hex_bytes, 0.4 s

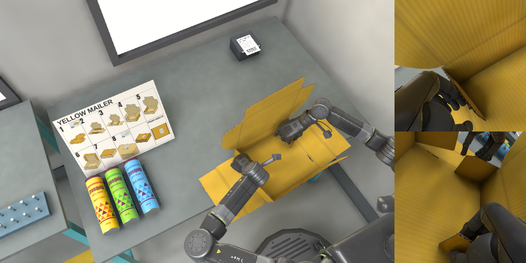R 347 1299 631, 0 100 0, -95 0 -32, 0, tips 17 30 122, 20 43 123, 5 41 122, -12 47 122, -28 88 109. L 158 1268 498, 19 98 1, 50 -9 -86, 25, tips 15 -26 124, 20 -66 125, 4 -66 125, -12 -67 122, -28 -69 109. Base. Camera 2112, -3 88 47, 100 4 0

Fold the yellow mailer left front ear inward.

7F67F4807800800800FFF8027F080D7F67F47FB800800800800800800800800800A796788B18DF7F8803BF88008008008008008008008008008008008008008008008017FF7FD
